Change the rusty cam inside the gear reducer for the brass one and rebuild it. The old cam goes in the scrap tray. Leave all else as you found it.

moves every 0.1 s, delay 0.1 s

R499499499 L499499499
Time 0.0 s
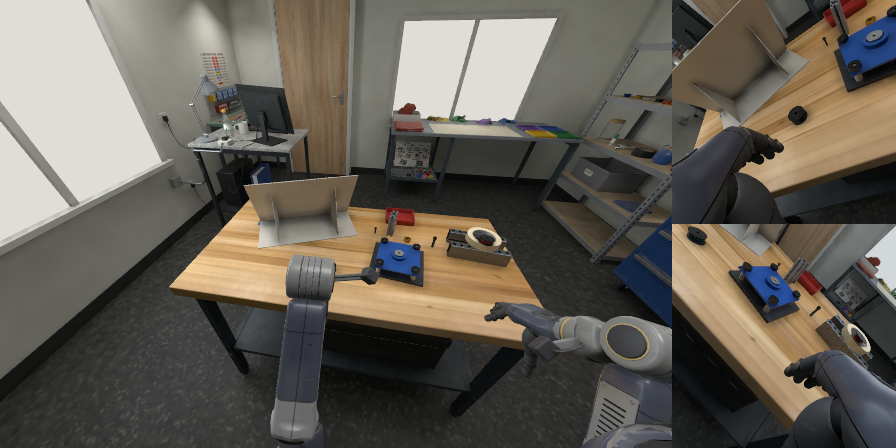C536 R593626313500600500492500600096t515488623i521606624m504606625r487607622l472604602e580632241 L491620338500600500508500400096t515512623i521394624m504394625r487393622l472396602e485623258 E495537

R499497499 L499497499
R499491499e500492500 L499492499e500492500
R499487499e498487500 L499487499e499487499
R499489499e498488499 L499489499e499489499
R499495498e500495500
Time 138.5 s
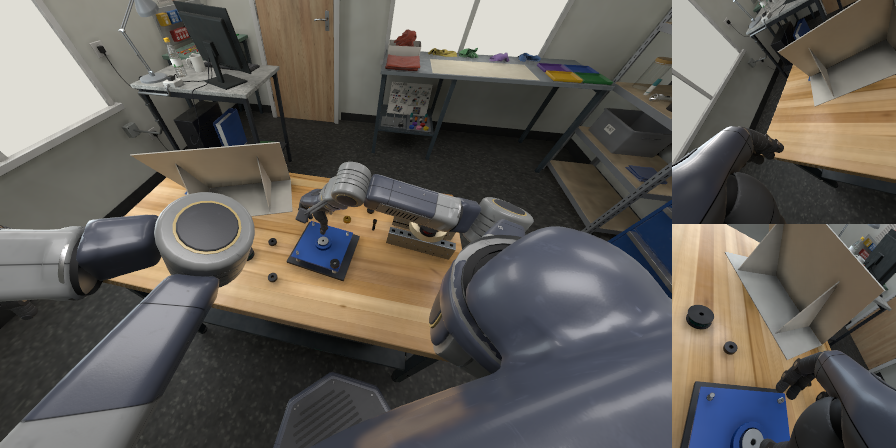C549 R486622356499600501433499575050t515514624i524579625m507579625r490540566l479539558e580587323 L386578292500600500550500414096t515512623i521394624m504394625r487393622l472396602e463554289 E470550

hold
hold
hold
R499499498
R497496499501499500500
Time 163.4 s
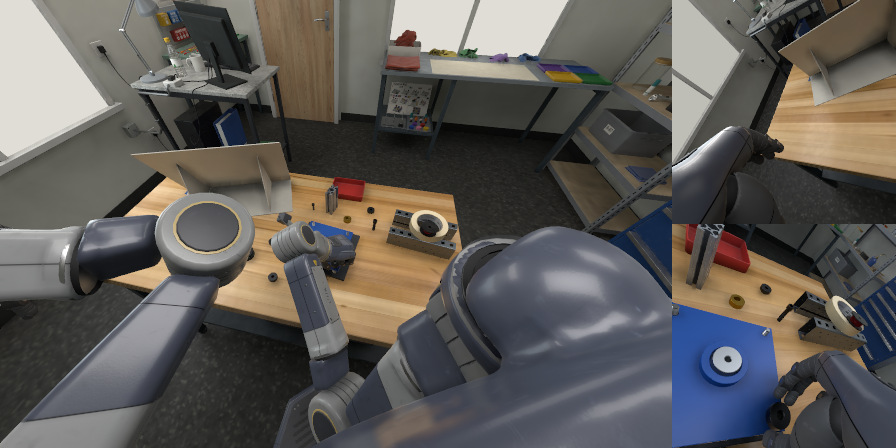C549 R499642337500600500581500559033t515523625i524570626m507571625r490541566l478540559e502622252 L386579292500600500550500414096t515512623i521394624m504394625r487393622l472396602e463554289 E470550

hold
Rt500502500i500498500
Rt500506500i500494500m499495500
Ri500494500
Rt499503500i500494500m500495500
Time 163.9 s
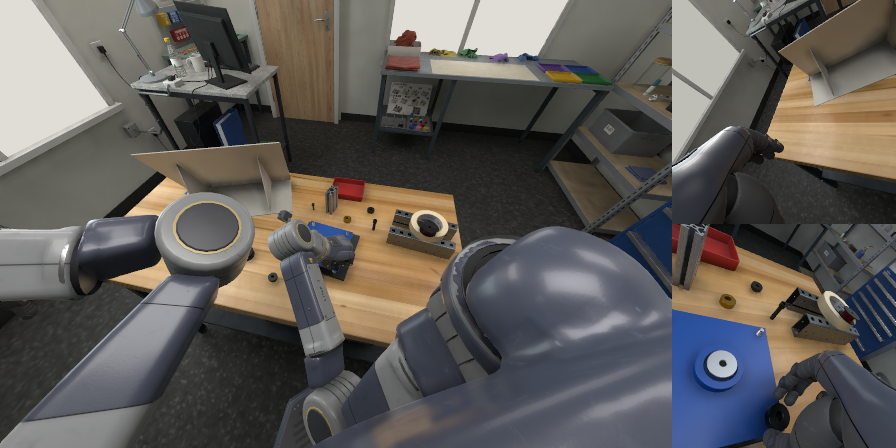C549 R499642337501600500582500557029t516525625i524568626m507570625r490541566l478540559e501621253 L386578292500600500550500414096t515512623i521394624m504394625r487393622l472396602e463554289 E470550

Rt500500499i500494499m500495500
Ri500498499m500495500
Rt500504499i500498499m500500499
Rt500512498i499496499m500499499r500500499l501500499
Rt501518496i499493498m500496498r500500497l501500497
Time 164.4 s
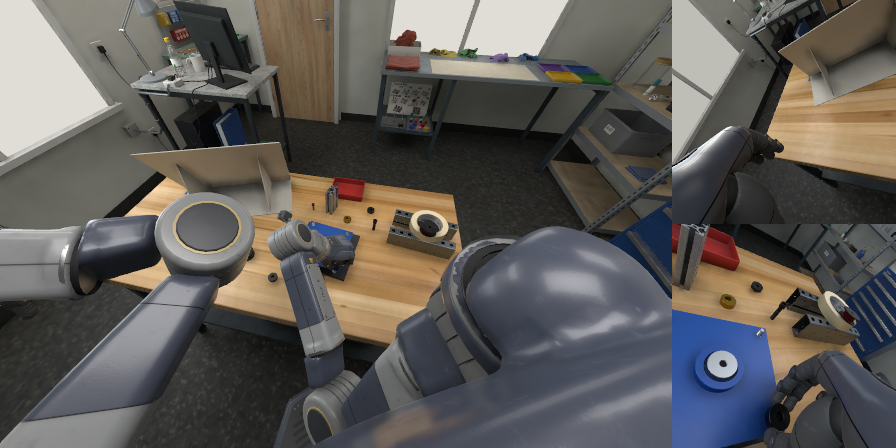C549 R499642337501600500582500557023t515525624i524563625m506564625r490541566l478540559e501621253 L386579292500600500550500414096t515512623i521394624m504394625r487393622l472396602e463554289 E470550

R501500499500487500500t501514497e501498488
R501500499500467500500r500500497e512500476
R502501499500453500500t501513496m500495498r500500497l500500498
R502501499499446500500t501514496i499493498m500494498l500501498
R501501499499444500500t500516496i498491498r500500497l500501498
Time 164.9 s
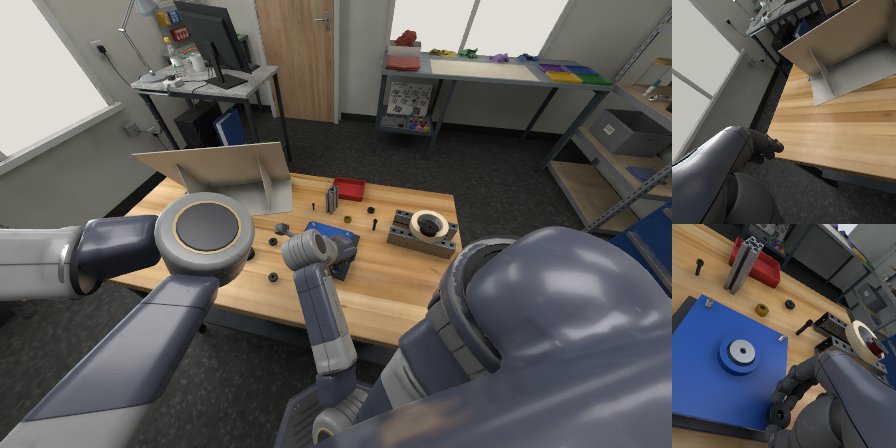C549 R499642337500600500551500586020t516528624i524563625m506564625r490541562l479540556e509623246 L386579292500600500550500414096t515512623i521394624m504394625r487393622l472396602e463554289 E470550

R501501500500443500500t499517495i498490497m500493497l500501498
R500500500500442500500r500501497l500501498e534511516
R500500500500443500500l500501498
R500500500500443501500r500501498l500501498
R500500500499442501500
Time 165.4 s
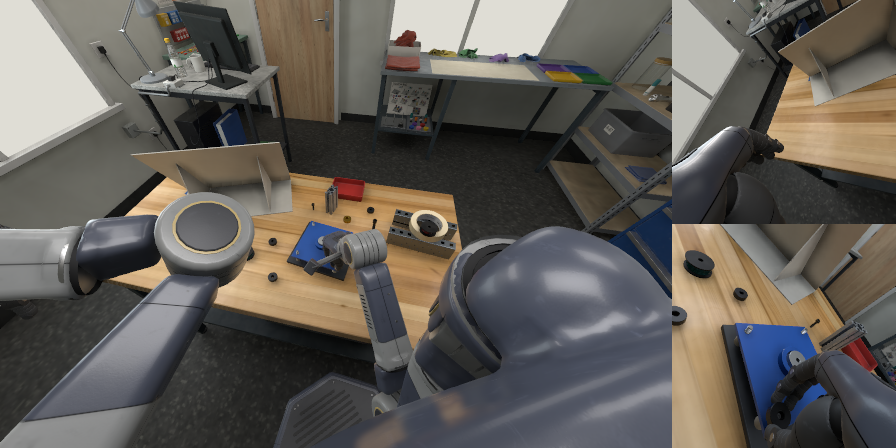C549 R498642337501600500449501586020t516528624i524562625m506564624r490541558l478541552e532632254 L386578292500600500550500414096t515512623i521394624m504394625r487393622l472396602e463554290 E470550

R501500500499442500500e561497563
R501500499499443500500i499493498m500495498r499501499
R501500499499443500500
R501500499499443500500
R501500499499443501500e523468564
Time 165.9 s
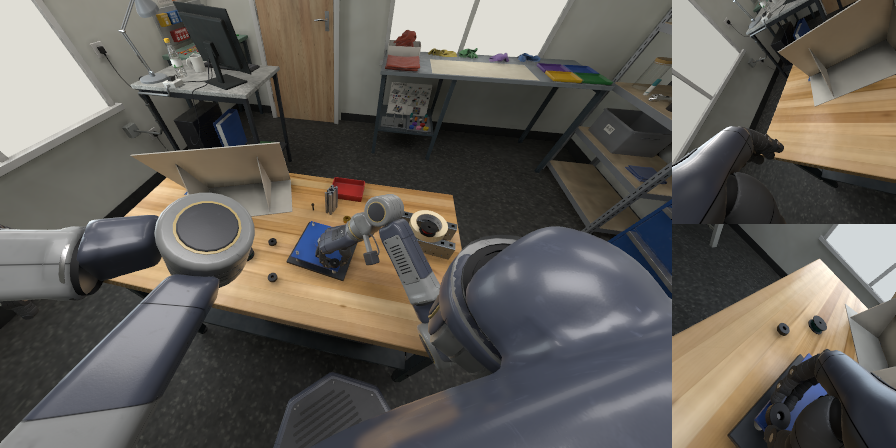C549 R498642336501600501400501495020t516527624i524561625m507563624r490542556l478542551e559629286 L386579292500600500550500414096t515512623i521394624m504394625r487393622l472396602e462554289 E470550

R501500499498443501500e523455568
R501500499498458500500e517457553
R501500500499481500500
R500500499500496500500
Rt499517495i498491497m499493498r500501500
